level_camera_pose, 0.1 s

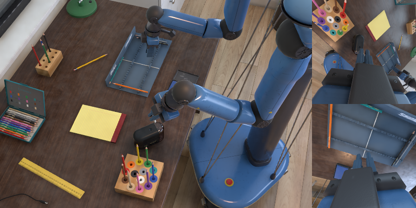R -59 1244 1170, -14 99 -2, -17 -1 99, 17. L -34 1096 720, -44 88 19, -38 -37 84, 6. Base. Camera 1357, -2 82 58, 100 2 0
R485811542486599498483499599017 L492774430456588519462463584006 B500500500

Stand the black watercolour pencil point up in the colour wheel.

R490816555493598517504484599017 L495774418455589495446477581000
